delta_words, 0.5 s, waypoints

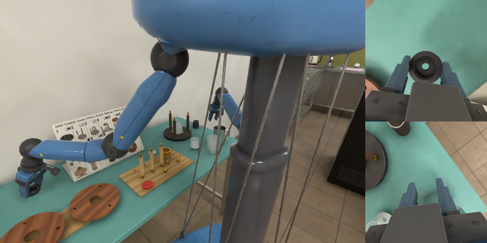R 219 516 1208, -12 93 36, 95 0 31, 37. L -633 592 605, -34 94 4, 12 0 99, 57. Base. Camera 662, 0 41 91, 100 -1 0

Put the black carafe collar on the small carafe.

R right 0 L right 141 up 60 away 123 cw 17 close 10 B500500500
